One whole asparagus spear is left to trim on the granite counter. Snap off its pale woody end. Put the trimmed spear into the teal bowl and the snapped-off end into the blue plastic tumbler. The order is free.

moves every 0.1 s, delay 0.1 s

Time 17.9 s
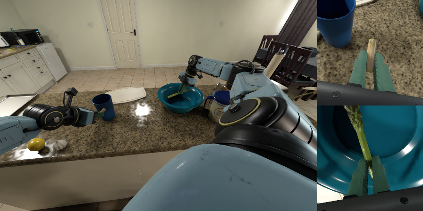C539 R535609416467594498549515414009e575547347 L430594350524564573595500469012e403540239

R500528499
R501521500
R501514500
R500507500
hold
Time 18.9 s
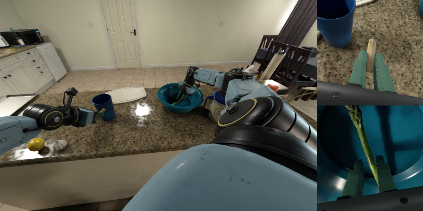C539 R535623416467594498549516414027e572554347 L430594350524564573595500469012e403540239

hold
hold
R500488500
R500475500
R499463500
R496457499
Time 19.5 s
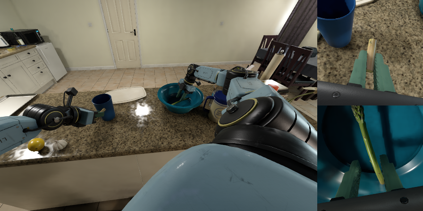C539 R535617416467594498549516414032e573551347 L430594350524564573595500469012e403540239

R486453495
R474454489499499501500
R461464482497494503500
R451477477495489504500
R446486475494487504500
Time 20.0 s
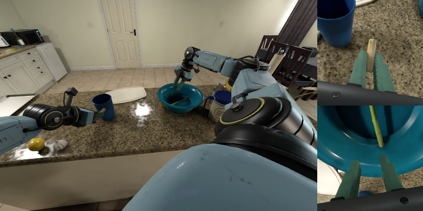C539 R524594412465594495552515416032e576544347 L430593350524564573595500469012e403540239

R445490474493487504500
R445491473493487503500
R445491473494487503500
R446491473493487503500
R447491474493487503500
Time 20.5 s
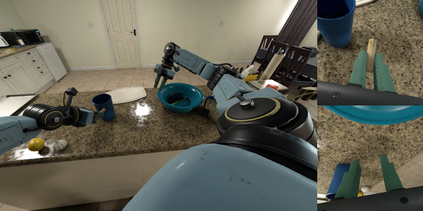C539 R494588397463590475570510430032e559553353 L430594350524564573595500469012e403540239

R446491474493487502500
R447491473493487502500
R447491473493487502500e450496502
R448491473493487501500e448490499
R448491473493487501500e445485496
